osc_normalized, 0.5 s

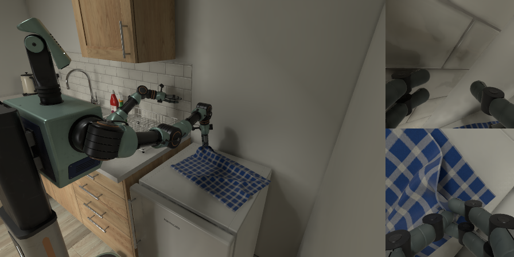R 731 -219 89, 16 0 -99, 80 59 13, 0, tips 0 -4 146, 12 7 148, -12 -3 144. L 805 50 302, 73 -63 -25, -49 -75 45, 43, tips 0 31 145, 12 -29 147, -12 -30 147. Camera -232 -759 683, 76 50 -41, 56 -83 2

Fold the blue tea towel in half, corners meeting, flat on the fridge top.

[0.216, 0.040, -0.122, 0.017, -0.273, 0.000, 1.00, 0.000, 0.000, 0.000, 0.000, 0.000, 0.000, 0.000, 0.000, 0.000, 0.000, 0.000, 0.000, 0.000, 0.000, 0.000, 0.32, 0.000, 0.000, 0.000, 0.000, 0.000, 0.000, 0.000, 0.000, 0.000]
